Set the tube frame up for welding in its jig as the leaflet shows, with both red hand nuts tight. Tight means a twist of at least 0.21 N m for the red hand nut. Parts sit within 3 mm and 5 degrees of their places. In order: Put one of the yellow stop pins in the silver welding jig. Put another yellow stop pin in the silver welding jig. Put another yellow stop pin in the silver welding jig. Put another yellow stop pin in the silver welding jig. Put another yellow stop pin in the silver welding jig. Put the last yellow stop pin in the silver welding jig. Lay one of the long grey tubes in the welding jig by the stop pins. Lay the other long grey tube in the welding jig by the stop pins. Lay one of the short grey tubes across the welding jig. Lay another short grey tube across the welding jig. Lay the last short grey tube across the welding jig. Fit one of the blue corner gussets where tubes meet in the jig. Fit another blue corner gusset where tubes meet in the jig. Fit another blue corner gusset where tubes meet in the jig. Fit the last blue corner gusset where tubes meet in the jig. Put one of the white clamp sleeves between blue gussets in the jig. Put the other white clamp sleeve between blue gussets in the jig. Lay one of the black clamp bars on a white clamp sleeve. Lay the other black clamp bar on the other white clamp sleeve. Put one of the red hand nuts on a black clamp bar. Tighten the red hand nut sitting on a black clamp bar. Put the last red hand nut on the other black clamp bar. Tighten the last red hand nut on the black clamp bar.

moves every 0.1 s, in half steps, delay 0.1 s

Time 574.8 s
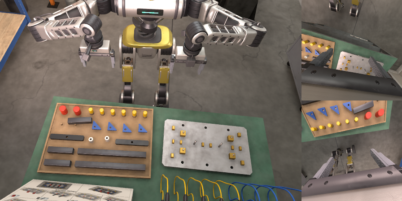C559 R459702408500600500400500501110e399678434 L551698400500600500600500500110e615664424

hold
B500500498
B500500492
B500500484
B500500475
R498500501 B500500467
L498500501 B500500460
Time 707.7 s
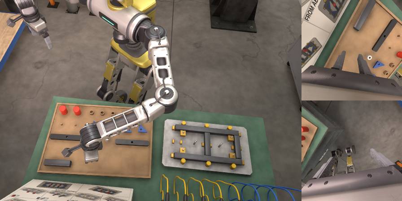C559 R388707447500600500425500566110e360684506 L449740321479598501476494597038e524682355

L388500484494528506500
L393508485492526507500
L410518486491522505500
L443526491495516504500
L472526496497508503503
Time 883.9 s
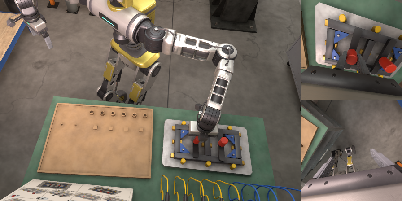C559 R388707447500600500425500566110e360684505 L567742341500600500600500495031e590682410

hold
hold
L500500500498480501500
L500500500498438501500
L501500502500404500500e501500502
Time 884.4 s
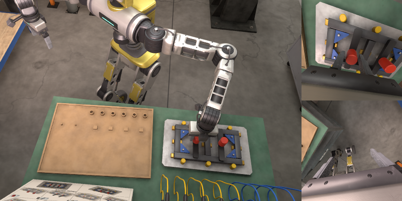C559 R388707447500600500425500566110e360684505 L567742341500600500600500501042e590681410

L500500500500392500500
Re500502500 L499500498498392501500e500506500
L500500500498392501500
L500500500501390502500e500502500
L500500500501390502500
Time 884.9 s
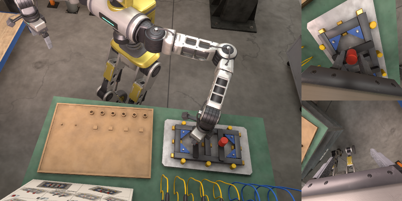C559 R388707447500600500425500566110e360684505 L567742342501600499558500581042e590682410

L499500498500392500500e500502500
L500500500500392500500
L500500500498392501500e499508503
L501500502500390500500
L501500502500390500500
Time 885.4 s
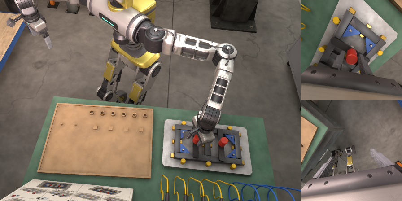C559 R388707447500600500425500566110e360684505 L567742342500600499462501593042e590682410

L500500500500392500500e500500500
L499500498498392501500
Re500502500 L500500500498392501500e501506502
L500500500501392502500
L500500500501390502500e500502500
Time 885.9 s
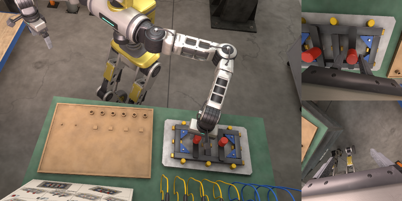C559 R388707447500600500425500566110e360685505 L567742342501600499402501518042e590682410

L500500500500390500500
L498500501500392500500e501504502
Re499496504 L498500501500392500500
L500500500500390500500e500504500
L502500499500390500500
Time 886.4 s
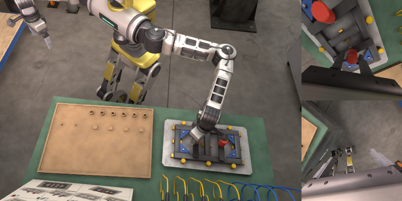C559 R388707447500600500425500566110e360685505 L567742342500600500433500426042e590683410

L502500499500392500500e501506502
L500500500498392501500
Re501500502 L500500500499392503500e501506502
L500500500501412502500
L500502500500452500500
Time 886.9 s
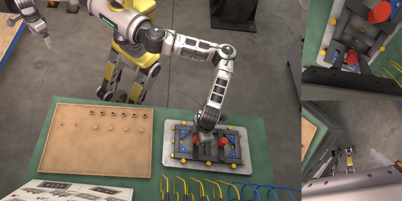C559 R388707447500600500425500566110e360685505 L567742341500600499526499404042e590684411

hold
hold
hold
L500498500500500500460
hold
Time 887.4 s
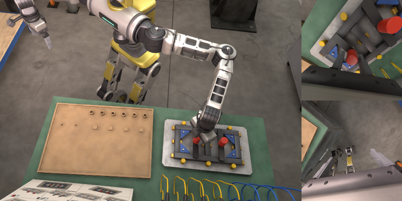C559 R388707447500600500425500566110e360685505 L567742341500600499546499411042e590683411

hold
hold
L499500503500522500500
L501500502500564500500e500500500
L500498500502596499500
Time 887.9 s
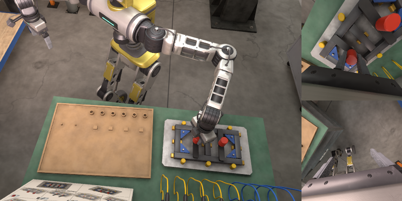C559 R388708447500600500425500566110e360685505 L567742341500600499527499404030e590683410

L501500502502608499500e499500496
L499500503501610497500
L499500503501610497500e500500500
Re499496504 L499498503499610498500
L499498504499608498500e501500502
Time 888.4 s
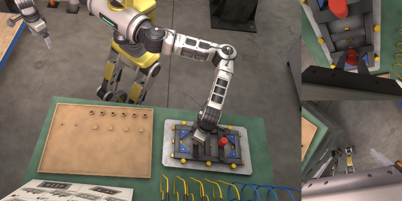C559 R388707446500600500425500566110e360685505 L567742341499600499433499425030e590683410

L499498504499608498500
L501498504499610498500e501498502
L501498504499610498500
Re500502500 L501498504499608498500e501502504
L502498506499608498500
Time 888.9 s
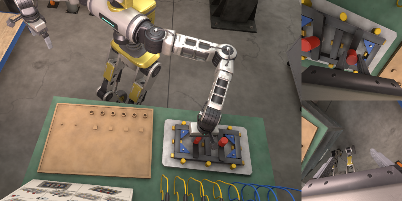C559 R388707446500600500425500566110e360685505 L567742341499600500401499516030e590682410

L502498506499610498500e502498506
L502498506497610499500
L504500505497608499500e500502506
L504500505497608499500
L503500503497608499500e502498506
